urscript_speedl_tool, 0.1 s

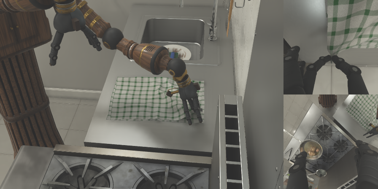R -237 642 984, 0 100 0, 80 0 60, 126, tips 0 -75 145, 23 74 147, 0 74 147, -23 74 147. L 196 1129 1241, 40 91 -8, 22 -1 98, 0, tips 0 12 146, 23 -86 141, 0 -4 148, -23 -79 145. Camera 1225, -3 64 77, 100 4 0

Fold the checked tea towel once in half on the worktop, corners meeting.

speedl(in_tool([0.000, 0.000, 0.000, 0.00, 0.00, 0.00]), a=5) # right
rq_move(0) # right
set_thumb([0.000, 0.000, 0.000]) # right
set_index([0.000, 0.000, 0.000]) # right
set_middle([0.000, 0.000, 0.000]) # right
set_ring([0.000, 0.000, 0.000]) # right
speedl(in_tool([0.022, -0.018, 0.080, -0.04, -0.12, 0.01]), a=5) # left
rq_move(255) # left
set_thumb([0.000, 0.000, 0.000]) # left
set_index([0.000, 0.030, 0.009]) # left
set_middle([0.000, 0.000, 0.000]) # left
set_ring([0.000, 0.000, 0.000]) # left
